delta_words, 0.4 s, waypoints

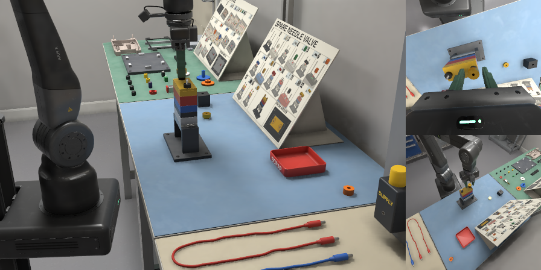R -62 389 1280, 1 100 0, -8 0 100, 41. Base. Camera 598, -1 41 91, 100 1 0

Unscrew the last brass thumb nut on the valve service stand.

R right 0 tipaway 0 close 8 B500500500
